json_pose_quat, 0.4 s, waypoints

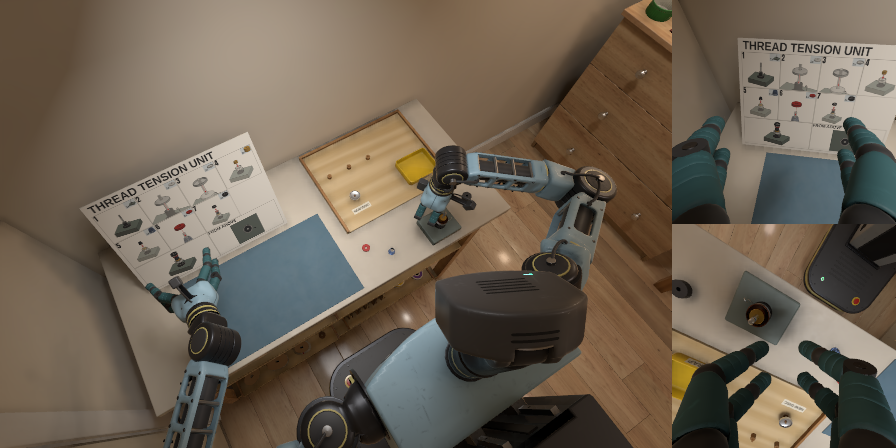R 375 -242 879, 0 1 -100, -50 86 1, 28, tips 19 -22 131, 19 22 131, -19 22 131, -19 -22 131. L 479 360 1010, 88 9 -47, 11 -99 0, 112, tips 19 66 131, 19 -66 131, -19 -66 131, -19 66 131. Base. Camera 97 206 1822, 36 -21 -91, -51 -86 0
{"right": {"position": [0.375, -0.242, 0.879], "rotation": [0.001, -0.261, 0.965, 0.005], "gripper": 0.028, "thumb": [0.019, -0.022, 0.131], "index": [0.019, 0.022, 0.131], "middle": [-0.019, 0.022, 0.131], "ring": [-0.019, -0.022, 0.131]}, "left": {"position": [0.479, 0.360, 1.010], "rotation": [0.025, -0.856, -0.046, -0.515], "gripper": 0.112, "thumb": [0.019, 0.066, 0.131], "index": [0.019, -0.066, 0.131], "middle": [-0.019, -0.066, 0.131], "ring": [-0.019, 0.066, 0.131]}, "base": [0.000, 0.000, 0.000]}

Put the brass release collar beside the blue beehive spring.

{"right": {"position": [0.372, -0.281, 0.864], "rotation": [0.000, -0.261, 0.965, 0.003]}}
